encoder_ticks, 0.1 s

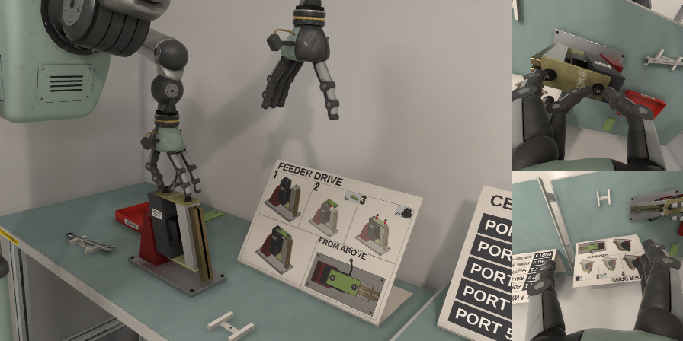R joints -12 127 23 124 -74 33 51, 405 -373 471, 0 0 -100, 0 100 0, 126, tips 0 -75 145, 23 74 147, 0 74 147, -23 74 147. L joints 86 9 -100 117 -81 -8 125, 342 -16 229, -3 -2 -100, -31 95 -1, 14, tips 0 17 145, 23 -81 144, 0 -15 147, -23 -78 145. Torso joints 859. Base. Camera -307 -938 598, 70 66 -28, 70 -71 6
1910,3488,2308,3461,1211,2423,2623,126,0,-75,145,23,74,147,0,74,147,-23,74,147,3021,2155,908,3382,1130,1957,3472,14,0,17,145,23,-81,144,0,-15,147,-23,-78,145,859,0,0,2048

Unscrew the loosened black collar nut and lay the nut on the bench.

1910,3488,2308,3461,1211,2423,2623,126,0,-75,145,23,74,147,0,74,147,-23,74,147,3022,2154,906,3379,1132,1959,3437,15,0,17,145,23,-80,143,0,-15,147,-23,-78,145,859,0,0,2048
